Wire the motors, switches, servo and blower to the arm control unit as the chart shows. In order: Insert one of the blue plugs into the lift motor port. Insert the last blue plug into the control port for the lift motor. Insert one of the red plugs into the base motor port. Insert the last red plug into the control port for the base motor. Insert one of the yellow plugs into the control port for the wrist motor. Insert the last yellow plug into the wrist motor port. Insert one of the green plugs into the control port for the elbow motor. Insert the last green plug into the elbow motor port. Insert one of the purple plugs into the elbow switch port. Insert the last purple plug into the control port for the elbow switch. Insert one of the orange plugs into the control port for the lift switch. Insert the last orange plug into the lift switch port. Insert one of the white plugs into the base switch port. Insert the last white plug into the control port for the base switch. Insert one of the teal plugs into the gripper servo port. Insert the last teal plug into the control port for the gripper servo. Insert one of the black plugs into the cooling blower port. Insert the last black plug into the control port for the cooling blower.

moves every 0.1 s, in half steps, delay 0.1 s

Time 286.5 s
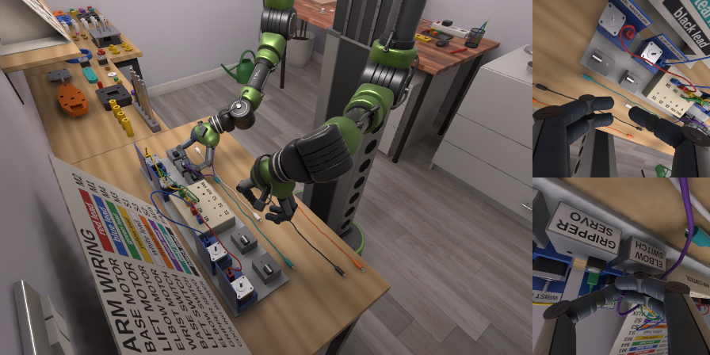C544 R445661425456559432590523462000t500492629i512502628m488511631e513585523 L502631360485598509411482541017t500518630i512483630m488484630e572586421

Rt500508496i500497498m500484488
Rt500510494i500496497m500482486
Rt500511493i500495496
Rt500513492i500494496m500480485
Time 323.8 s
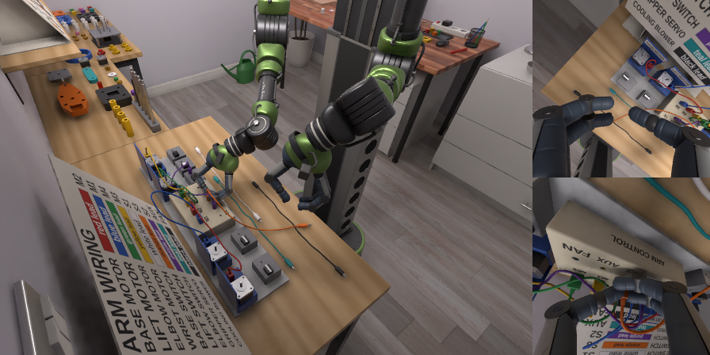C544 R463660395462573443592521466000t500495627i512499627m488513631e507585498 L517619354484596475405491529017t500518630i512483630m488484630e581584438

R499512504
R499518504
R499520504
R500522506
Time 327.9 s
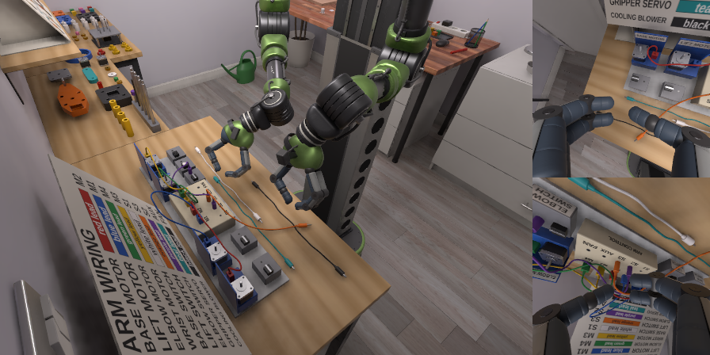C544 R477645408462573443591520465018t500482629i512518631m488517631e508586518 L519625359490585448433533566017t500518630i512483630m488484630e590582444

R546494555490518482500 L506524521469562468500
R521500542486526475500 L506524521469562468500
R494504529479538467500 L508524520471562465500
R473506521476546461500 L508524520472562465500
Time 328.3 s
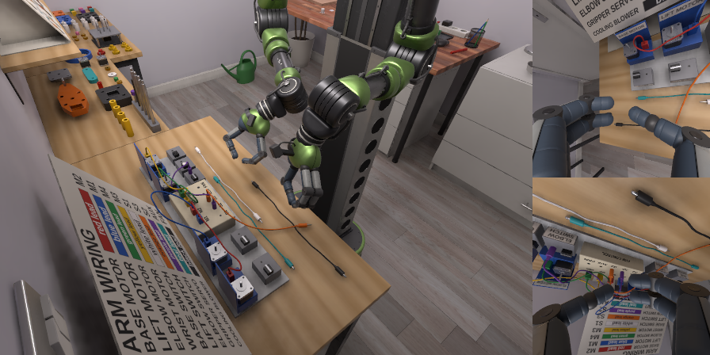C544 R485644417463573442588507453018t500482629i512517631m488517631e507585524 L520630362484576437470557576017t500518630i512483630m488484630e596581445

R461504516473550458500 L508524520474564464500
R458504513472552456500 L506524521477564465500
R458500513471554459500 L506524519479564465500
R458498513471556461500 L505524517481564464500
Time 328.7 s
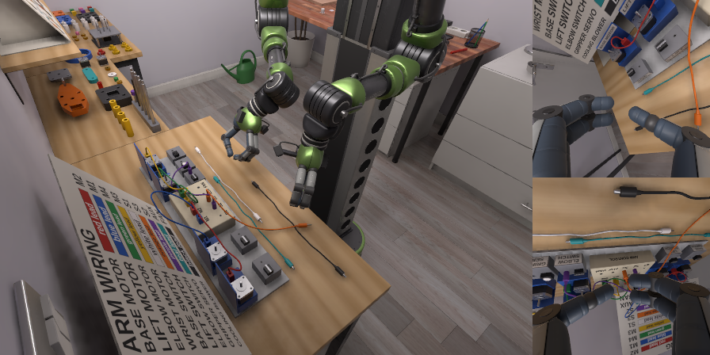C544 R477645420464572441564473428018t500482629i512517631m488517631e508585526 L521634366472569433519572567017t500518630i512483630m488484630e600579445

R457496515471556461500 L501524516483566465500
R459494515471556461500 L496524516486568469500
R459492515472556463500 L490526516491570469500
R459490517472558463500 L488526516495570470500
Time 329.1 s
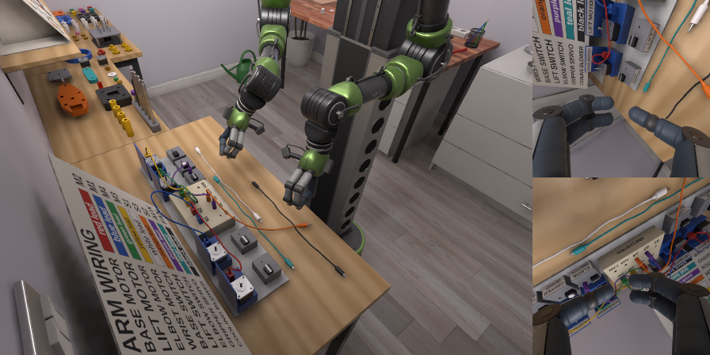C544 R471645423461570441532450420018t500482629i512517631m488517631e511585526 L521638368461569440553571547017t500518630i512483630m488484630e602579445

R460488519472558465500 L488526516499570471500
R460486519472558465500 L489526518501570470500
R460486521472558465500 L491528519503572470500
R462484520472558465500 L492528521505572469500
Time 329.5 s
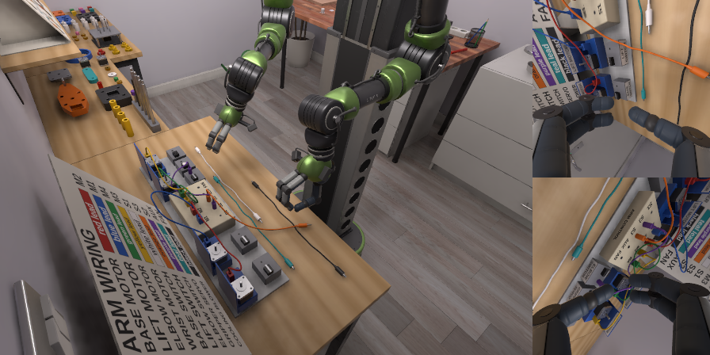C544 R463643426455569443490433426018t500482629i512517631m488517631e513585526 L518643372452577459579559516017t500518630i512483630m488484630e599580443

R463482522472558465500 L496526520508570470500
R465480521472558465500 L500526519508570470500
R465478523472558463500 L501524518508570470500
R467476523472558463500 L506524519509570468500
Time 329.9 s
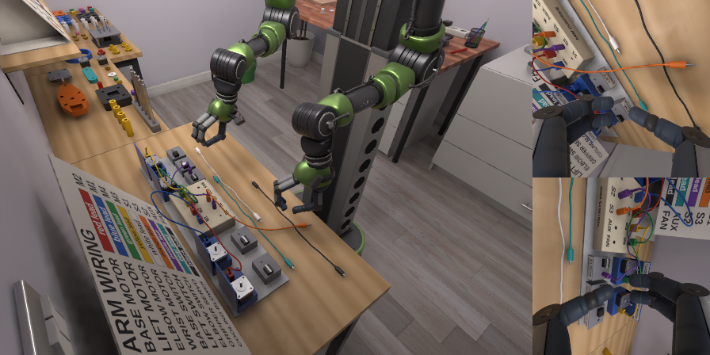C544 R456639430451571449447429453018t500482629i512517631m488517631e516585526 L518649376455588486588541476017t500518630i512483630m488484630e595582440

R468474525474556462500 L506522519511570467500
R470472524474556462500 L508520519511568467500
R470468526471556461500 L509518516513568467500
R472466525471556461500 L510516514515568466500
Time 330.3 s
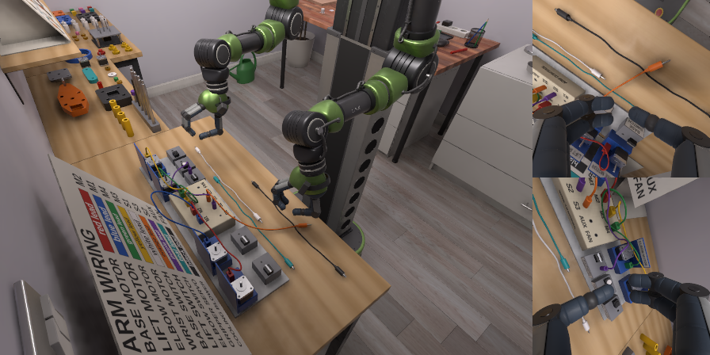C544 R450634434451574454421440489018t500482629i512517631m488517631e518585525 L519653380473596508577527442017t500518630i512483630m488484630e590584435

R472462525471556461500 L514514510515568466500
R474460525471554459500 L515512508517568466500
R477456526469552459500 L516512510518566463500
R477452526469550459500 L515512508517564461500
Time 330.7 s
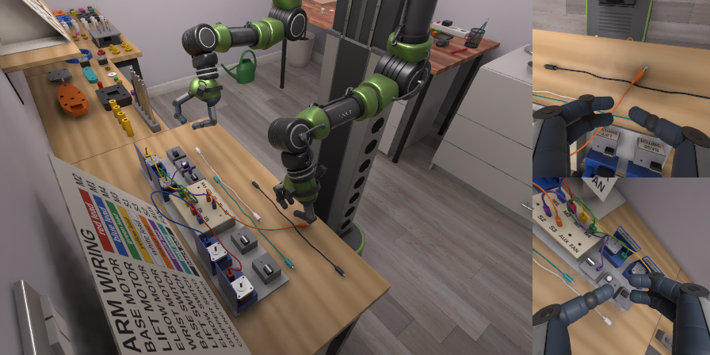C544 R446628438454578456411460522018t500482629i512517631m488517631e521584523 L522656381497597522555520419017t500518630i512483630m488484630e583585430

R480452523472544463500 L512510507519564461500
R483456520475536466500 L512508505520562463500
R490466516480526475500 L511506501520560463500
R493476512486518483500 L510508499519554465500
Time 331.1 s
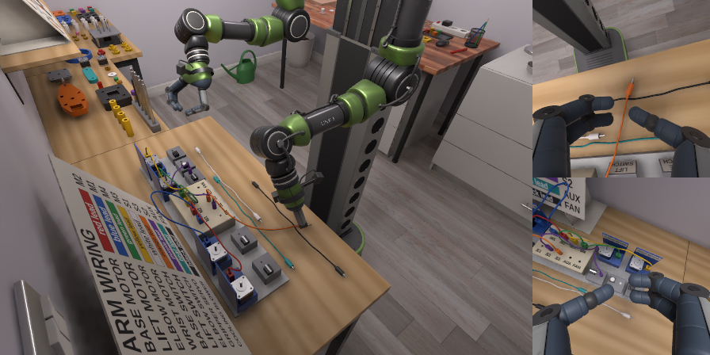C544 R442620442461580454415487550018t500482629i512517631m488517631e523584521 L525658382531591528525521405017t500518630i512483630m488484630e576586425

R498486507493510492500 L508514498514544471500
L505520496513532479500
R502498501 L504522499507520488500
L502520499
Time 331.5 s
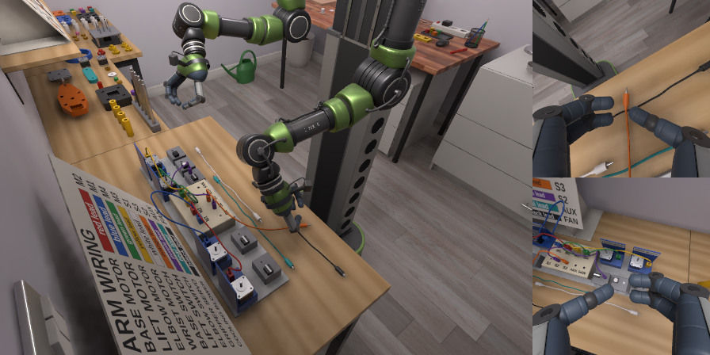C544 R441618443462580453417494556018t500482629i512517631m488517631e523584521 L526660382553581525504527404017t500518630i512483630m488484630e570586422

L502514501
hold
L501502502500500500500
hold
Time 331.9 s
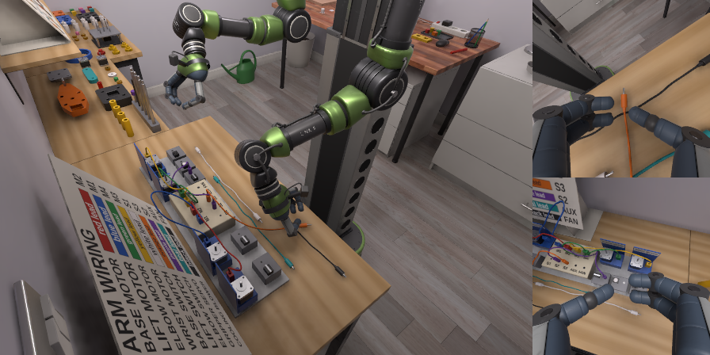C544 R442618443462580453417494556018t500482629i512517631m488517631e523584521 L526663381555580524502527404017t500518630i512483630m488484630e569586421

hold
L505508503501500498500
L512520505501498496500
L517536509502496493500
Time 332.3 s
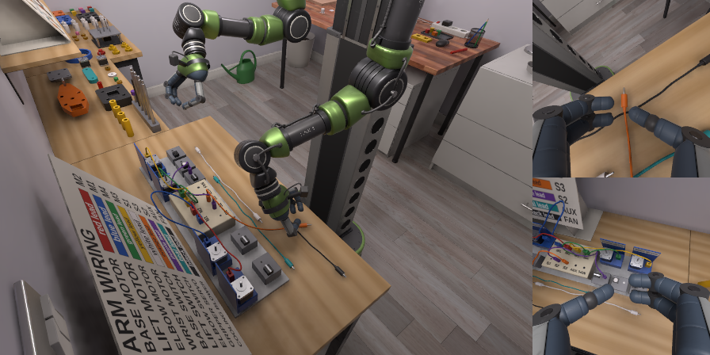C544 R442618443462580453417494556018t500482629i512517631m488517631e523584521 L527663382556579524502528404017t500518630i512483630m488484630e568586421

L522546510501496491500
L519546509500496492500
L512540507
L507528504
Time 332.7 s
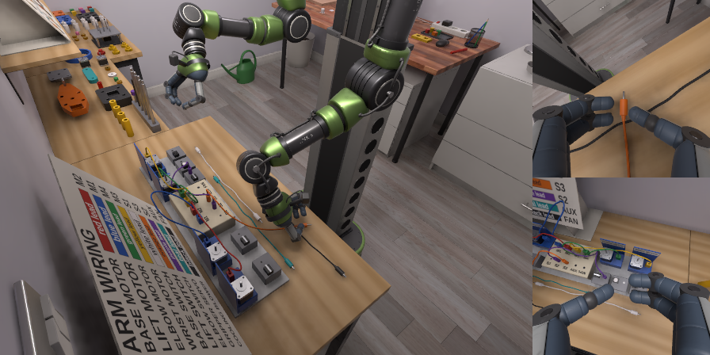C544 R442618443462580453417494556018t500482629i512517631m488517631e523584521 L530672383559576526507528404017t500518630i512483630m488484630e565585419

L506520505500500500500
hold
hold
hold
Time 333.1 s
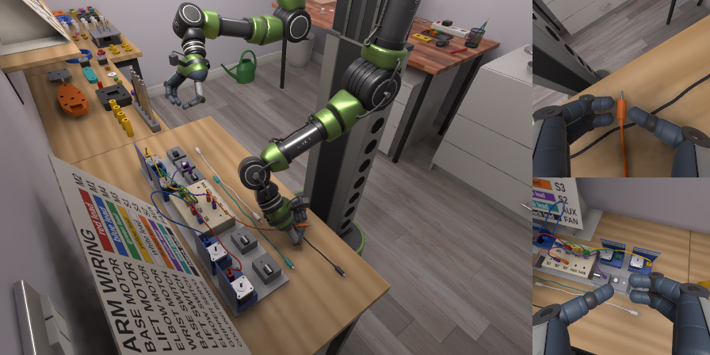C544 R442618443462580453417494556018t500482629i512517631m488517631e523584521 L531674383559576526507528404017t500517629i512483630m488484630e564585419

Lt500497501i500504500m500504500
Lt500496501i500505500
Lm500505500
Lt500496501i500505500m500505500
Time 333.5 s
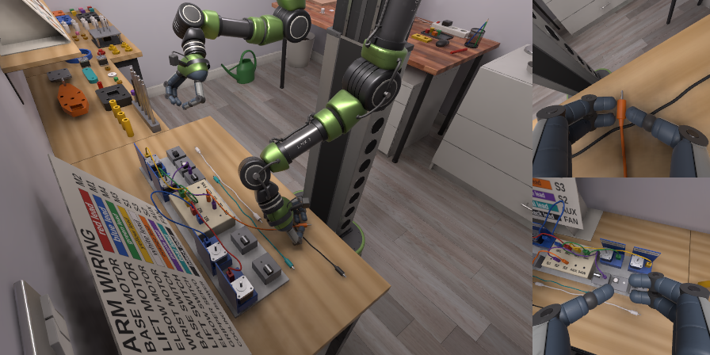C544 R441618443462580453417494556018t500482629i512517631m488517631e523584521 L530674384559576526507528404009t500513629i512487630m488487630e564585419

Lt500496500i500505500
Lt500495500i500505500m500505500
Lt500501500i500505500m500500501
Li500505500
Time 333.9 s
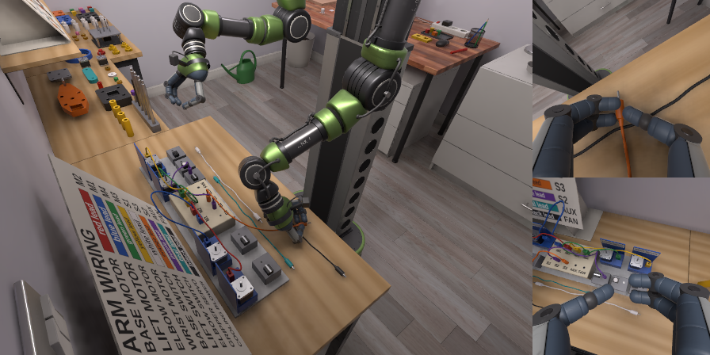C544 R442618443462580453417494556018t500482629i512517631m488517631e523584521 L530674384559576526507528404003t500511630i512493630m488488631e564585419

Lt500496498i500501499m500503499
Lt500489493i500505496m500508496
Lt500484489i500508493m500513493
Lt500486489i500509493m500514492
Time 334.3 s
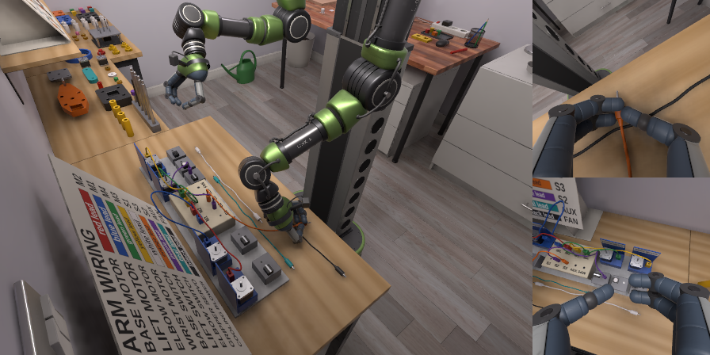C544 R442618443462580453417494556018t500482629i512517631m488517631e523584521 L530674384559576526507528404000t500506627i512497627m488487630e564585419

Lt500488492i500507496m500516492
hold
Lm500516491
hold
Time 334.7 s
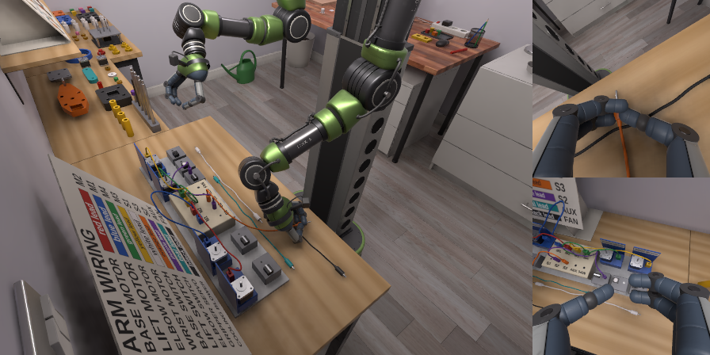C544 R442618443462580453417494556018t500482629i512517631m488517631e523584521 L530674384559576526507528404000t500506627i512499626m488487630e564585419

hold
L502494501
L502484501
L502468499t500490494i500504498
L502458499t500493497i500501499m500513493
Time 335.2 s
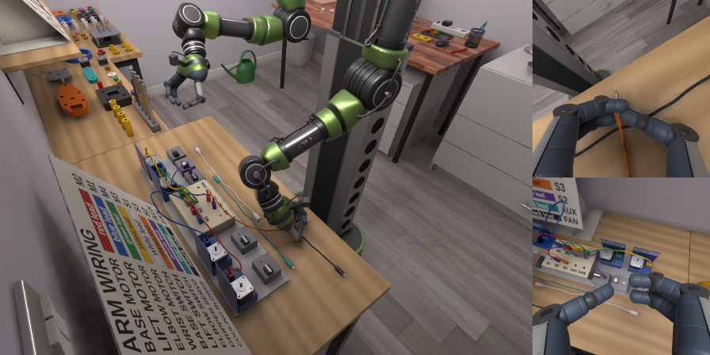C544 R442618443462580453417494556018t500482629i512517631m488517631e523584521 L530672384559576526507528404000t500506627i512499627m488487631e566585420

L502460501t500497500i500498501m500510495
L502468501
L502482501
Lt500496498i500501500m500510494
